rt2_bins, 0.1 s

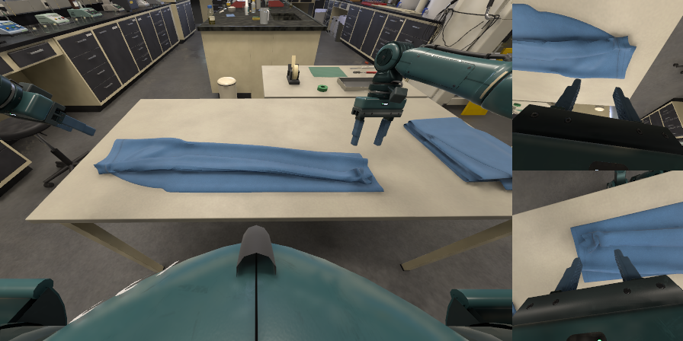R 514 -329 132, -34 1 -94, -1 100 1, 60. L 488 467 194, 48 -9 -87, 23 97 3, 60. Base. Head 0 48. Camera 108 0 451, 67 0 -74, 0 -100 0

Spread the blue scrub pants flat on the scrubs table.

0 128 128 127 128 128 128 117 130 125 125 130 133 119 121 128 128 128 128 128
